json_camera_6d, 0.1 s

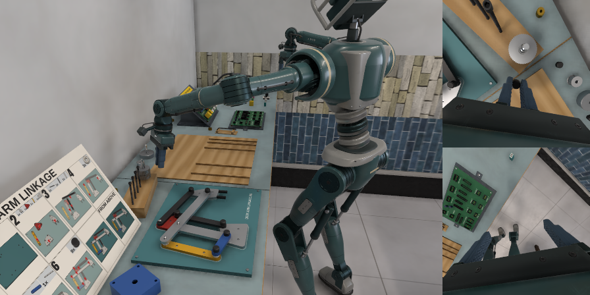R 369 -407 1853, 1 91 42, 78 -27 57, 110. L -226 58 1240, -13 94 32, -51 -34 79, 17. Base. Camera 652, -1 -91 -42
{"right": {"position": [0.369, -0.407, 1.853], "rotation": [-0.629, -0.319, 0.709, 0.777, -0.270, 0.568], "gripper": 0.110}, "left": {"position": [-0.226, 0.058, 1.240], "rotation": [-0.850, 0.060, -0.523, -0.510, -0.341, 0.790], "gripper": 0.017}, "base": [0.000, 0.000, 0.000]}

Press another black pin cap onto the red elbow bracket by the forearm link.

{"right": {"position": [0.368, -0.407, 1.851], "rotation": [-0.629, -0.320, 0.708, 0.777, -0.272, 0.567], "gripper": 0.110}, "left": {"position": [-0.226, 0.059, 1.239], "rotation": [-0.850, 0.062, -0.523, -0.510, -0.343, 0.789], "gripper": 0.009}, "base": [-0.008, 0.012, 0.096]}
